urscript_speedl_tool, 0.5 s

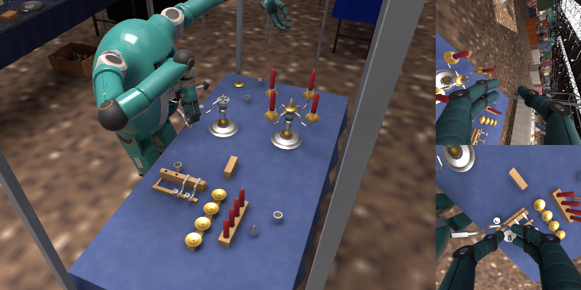R -114 825 1095, 3 100 -2, 51 -3 -86, 11, tips 0 -15 145, 12 12 146, -12 14 146. L 264 605 1425, 49 42 -76, 2 -88 -48, 30, tips 0 24 145, 12 -23 147, -12 -23 146. Base. Camera 1883, -1 66 75, 100 2 0

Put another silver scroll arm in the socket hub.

speedl(in_tool([0.172, -0.098, -0.001, -0.01, 0.02, -0.72]), a=5) # right
rq_move(255) # right
set_thumb([0.000, 0.000, 0.000]) # right
set_index([0.000, 0.000, 0.000]) # right
set_middle([0.000, 0.000, 0.000]) # right
speedl(in_tool([0.009, -0.001, 0.000, -0.01, -0.02, 0.00]), a=5) # left
rq_move(193) # left
set_thumb([0.000, 0.000, 0.000]) # left
set_index([0.000, 0.000, 0.000]) # left
set_middle([0.000, 0.000, 0.000]) # left
set_base([0.000, 0.000, 0.000])
